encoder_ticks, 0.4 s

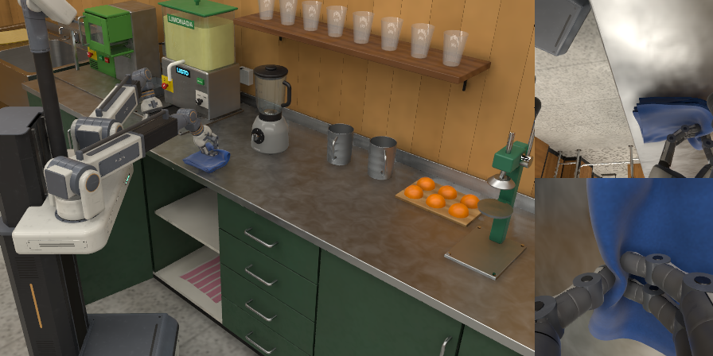R joints -59 88 186 -9 -55 -169, 458 448 945, 40 40 -83, -50 -66 -56, 1, tips 0 -14 146, 12 5 145, -12 4 146. L joints 78 97 39 22 -113 141, 215 532 1001, 28 -34 -90, 83 55 5, 126, tips 0 75 145, 12 -74 146, -12 -74 147. Torso joints 655. Camera 628 -1809 2073, 2 87 -49, 100 -2 1
1376,3054,186,1940,1419,122,1,0,-14,146,12,5,145,-12,4,146,2932,3153,39,2298,766,3651,126,0,75,145,12,-74,146,-12,-74,147,655

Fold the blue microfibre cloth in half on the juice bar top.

1380,3049,201,1938,1444,117,0,0,9,133,12,-9,138,-12,-13,137,2932,3153,39,2298,766,3651,126,0,76,145,12,-74,147,-12,-74,147,655
